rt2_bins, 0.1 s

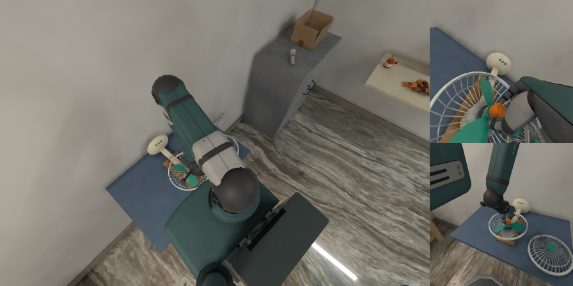R 383 -28 149, 0 0 -100, 99 -14 0, 20, tips 16 22 124, 15 71 125, 6 43 74. Base. Camera -9 130 1097, 38 -34 -86, -66 -75 0

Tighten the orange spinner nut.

0 128 128 128 128 128 128 211 128 131 128 128 125 128 128 128 128 128 128 128
